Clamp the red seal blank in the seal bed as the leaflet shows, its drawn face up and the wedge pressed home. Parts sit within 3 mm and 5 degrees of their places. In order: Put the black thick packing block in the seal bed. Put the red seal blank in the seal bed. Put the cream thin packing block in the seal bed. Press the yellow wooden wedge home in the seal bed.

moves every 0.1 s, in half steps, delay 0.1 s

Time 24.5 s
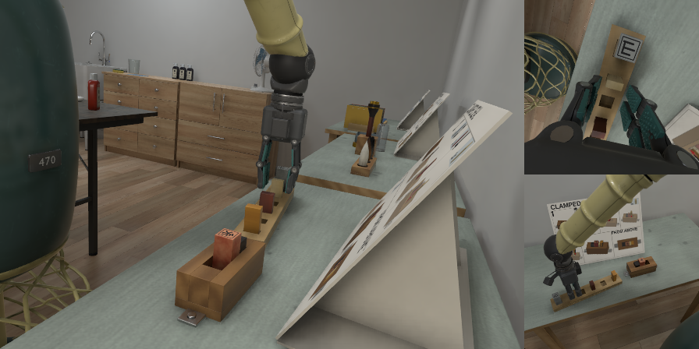C516 R514553437500600500597500476044e455418366

hold
hold
hold
hold
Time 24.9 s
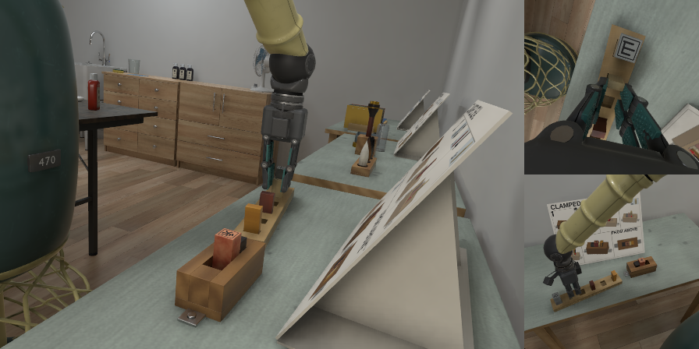C516 R514553437500600500597500476024e455418366

hold
R500490500e501500490
R499478499
R499466499
R499458501
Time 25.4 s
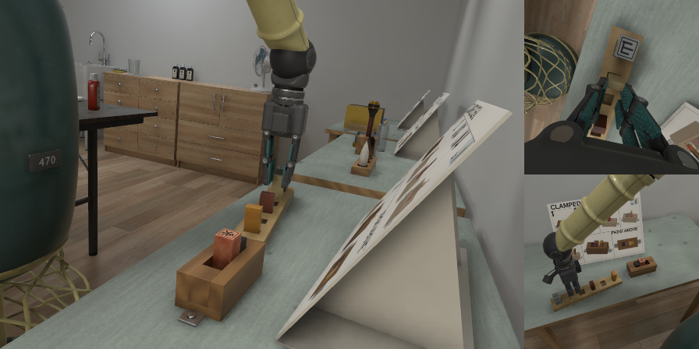C516 R514550437500600500597500476024e455417364

R499462501
R499474499
R500488500
hold
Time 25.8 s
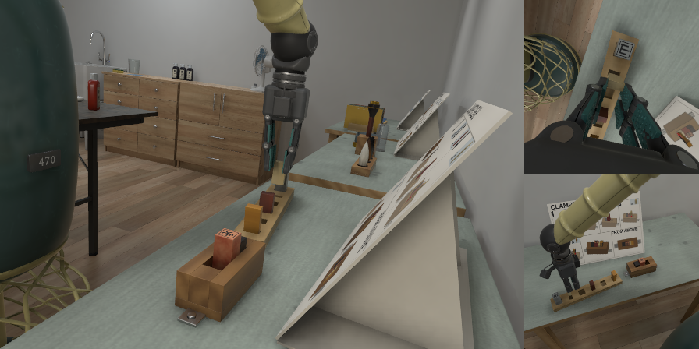C516 R513543437500600500597500476024e452414362

hold
hold
R494482480
R488464458
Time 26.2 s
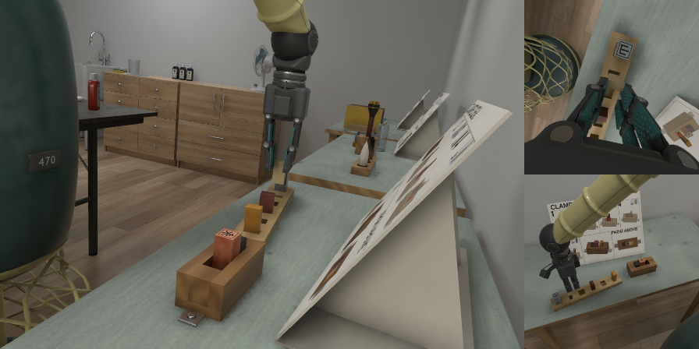C516 R513543437500600500597500476024e452414362

R484450431501500501500
R482448412500502503500
R478456397500504506500
R474464387500504508500
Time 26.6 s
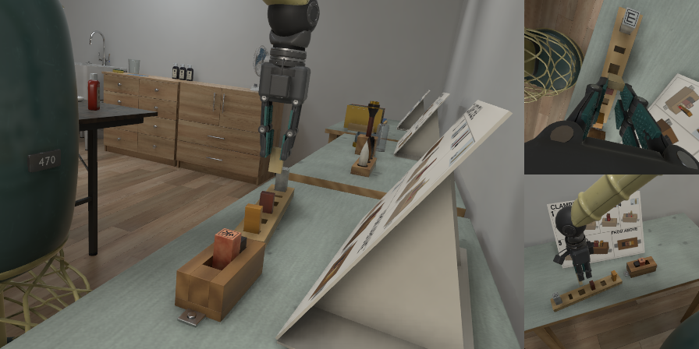C516 R510532421500600501597501476024e444409349

R472476380501504510500e462494390
R472486374501506510500e464502389
R471492373501506510500
R471490373501506510500
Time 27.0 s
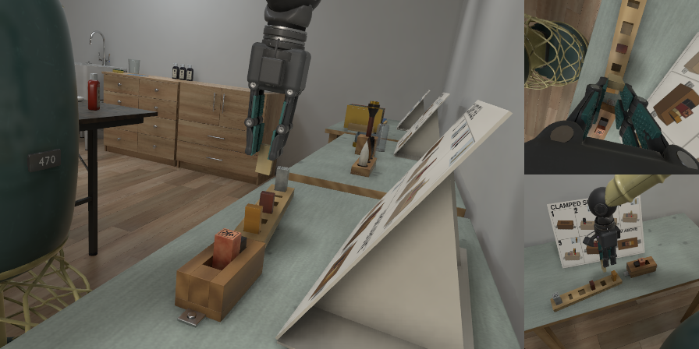C516 R504528395493600503596507472024e435407325

R471492376500506511500
R472494377500506511500
R471496379501506510500
R470496380501506510500e447524408
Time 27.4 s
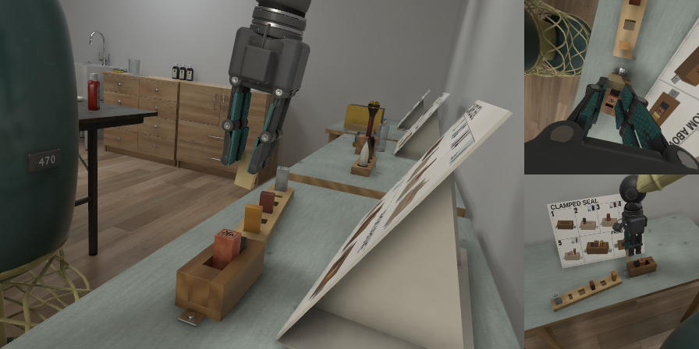C516 R497526368487599505594514468024e424409304

R474510393501506510500e461528422
R482532412501506510500
R494554452500504508500
R501568482500502506500
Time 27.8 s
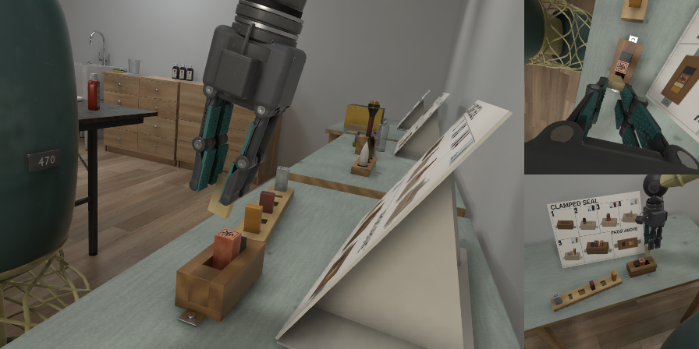C516 R492530347481598509591521464024e415414287

R506558500
R504540507
R501520507
R500508503
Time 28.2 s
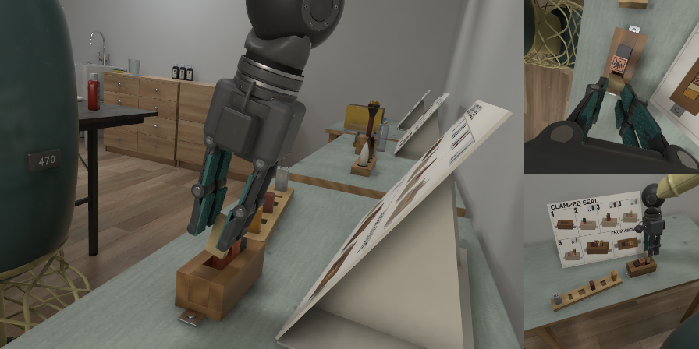C516 R493541347479597509590523464024e422418287

R500502500
hold
hold
R500504503
R501508504
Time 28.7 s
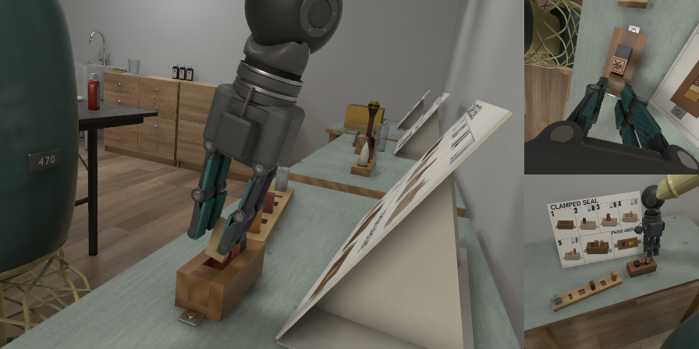C516 R493542347479597509590523464024e422418287

R501508504
R503506500
R504504499
R506502497500500497500
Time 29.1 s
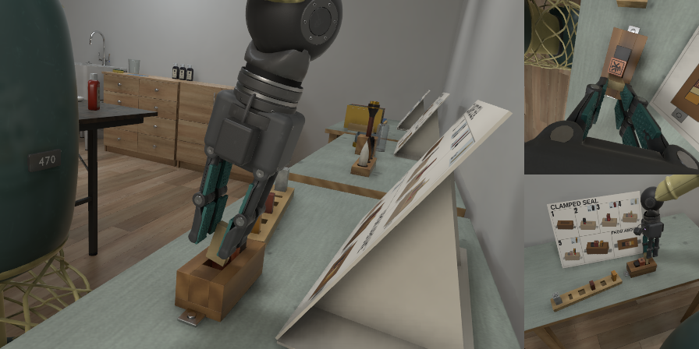C516 R493544348479597509590523464024e424419287

R501502501496500487500
R494504503491502477500
R492510506490502476500e470466530
R492516506490500479500e479470533
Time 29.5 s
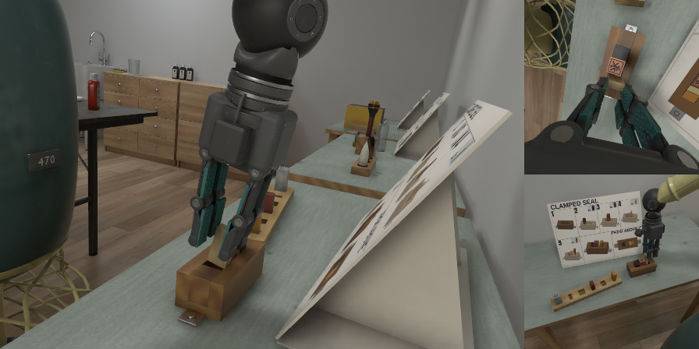C516 R493544348487599507592515463024e421416289

R493522504491500483500
R494524503494500486500
R499524504497500492500
R500520503
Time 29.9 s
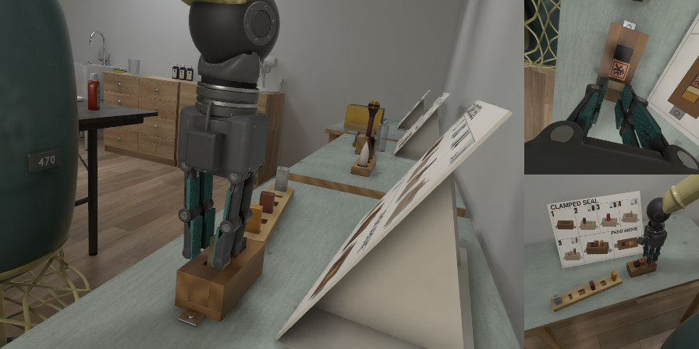C516 R491549349500600500593500463024e419410297

R500512503
R500508503
hold
hold
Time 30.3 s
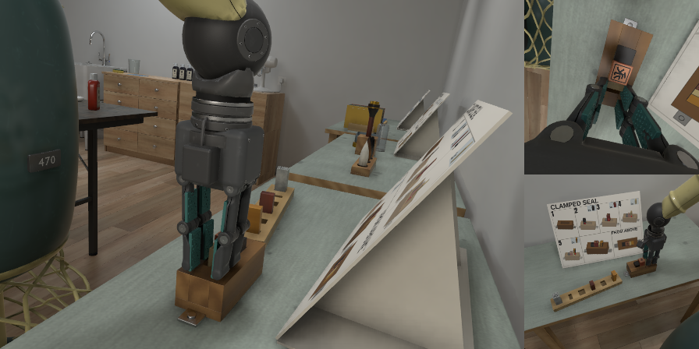C516 R491552349501600500593499463024e421410299

hold
R500500500499500499514
R500500500499500499512
hold
hold
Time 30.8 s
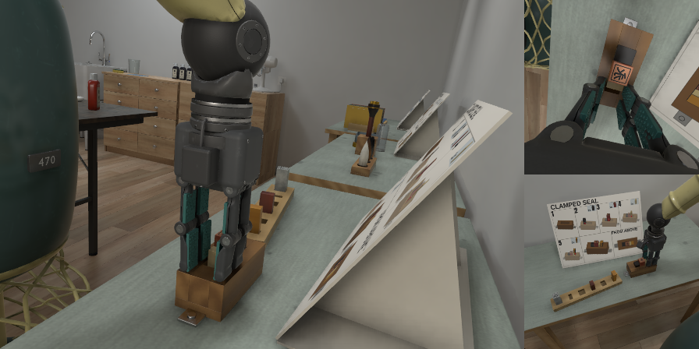C516 R491552349502600500593498463036e421410300

hold
hold
R497474503500500500508
R499448507
R502436524500498500500
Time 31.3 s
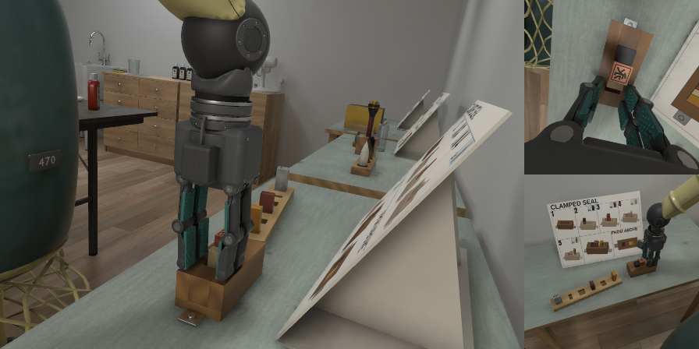C516 R491550349502600500593498463037e419409299

R507442547501496501500
R520462576500492503500
R529482602500488503500e553498552
R535496616500486503500e570504563
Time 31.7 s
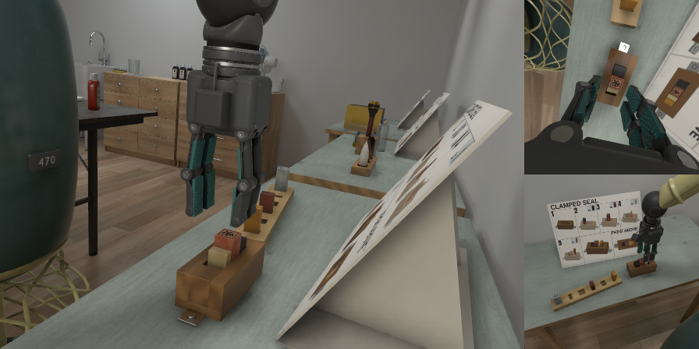C516 R493538359502600500594499466044e417406303

R535504616501486501500e571506570
R532514604500490500500e568510570
R526522588500492500500e561514560
R516528555e544514541
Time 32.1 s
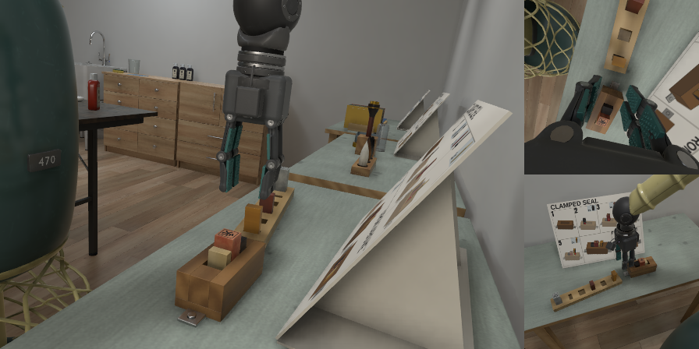C516 R500539383500600499597500475044e431407318

R506530523e526510520
R501520504e513506507
R501510501e504502501
hold
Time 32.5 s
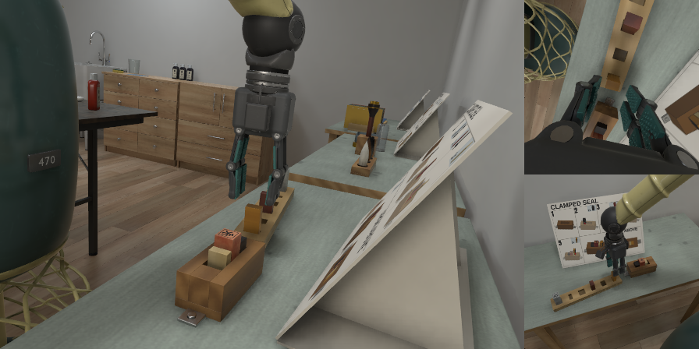C516 R502544390500600499597500477044e438409324

R500500500
hold
hold
hold
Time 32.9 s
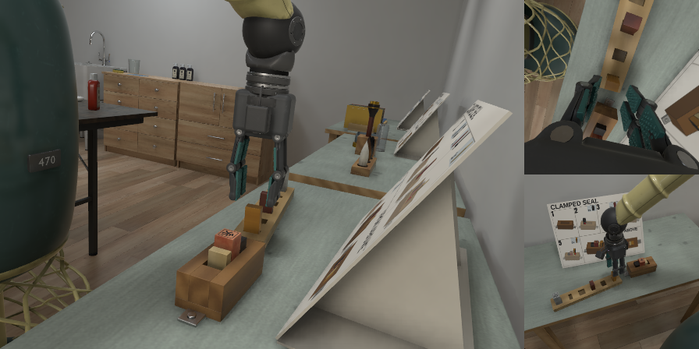C516 R502544390500600500597500477044e438409324

R499516499
R497530500
R497530500
R499520499
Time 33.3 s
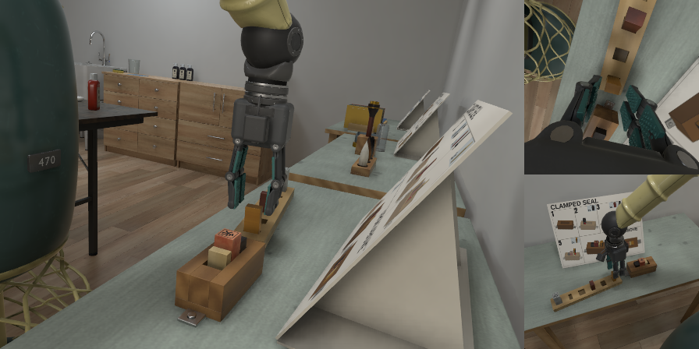C516 R502549390500600500597500477044e440410325

R499512499
R500508500
hold
hold
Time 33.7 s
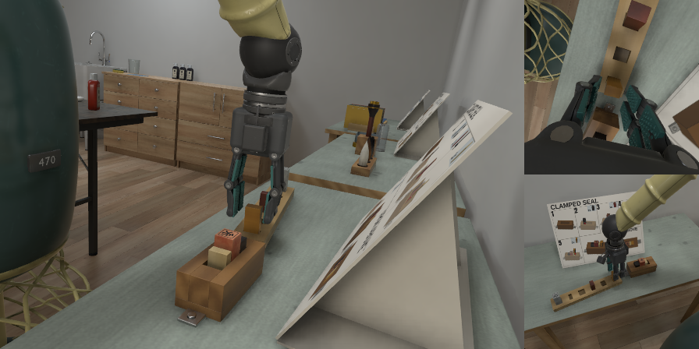C516 R502551390500600499597500477044e442411327

R500500500500500500471
hold
hold
hold
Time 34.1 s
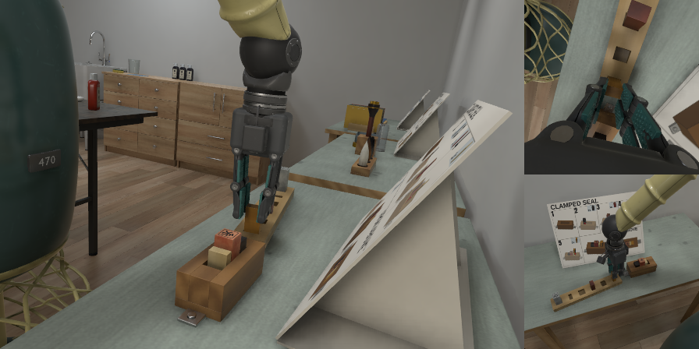C516 R502551390500600499597500477024e442411327

hold
hold
R500488500
R500476500
R497464500
